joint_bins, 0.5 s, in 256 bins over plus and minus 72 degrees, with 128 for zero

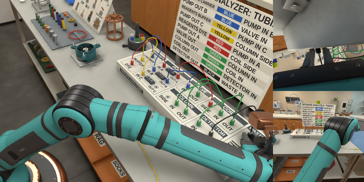R joints 55 41 64 67 94 -108, 765 -642 75, 65 67 -36, -72 70 0, 22. Camera 104 -849 769, 48 59 -65, 78 -63 0

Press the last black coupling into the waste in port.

128 128 128 128 128 128 39
